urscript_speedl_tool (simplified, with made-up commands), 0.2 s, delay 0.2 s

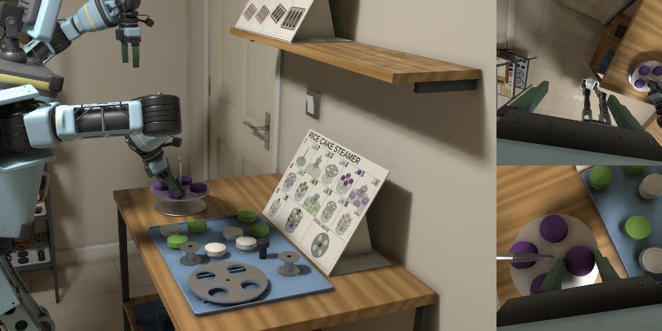R -205 643 1675, 49 87 10, 20 0 -98, 54. L -409 321 2088, 0 100 0, 48 0 -88, 110. Base. Camera 725, 1 32 95, 100 -2 0

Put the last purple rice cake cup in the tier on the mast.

right: speedl(in_tool([0.000, 0.000, 0.000, 0.00, 0.00, 0.00]), a=5)
right: rq_move(95)
left: speedl(in_tool([0.000, 0.000, 0.000, 0.00, 0.00, 0.00]), a=5)
left: rq_move(0)
set_base([0.000, 0.000, 0.00])
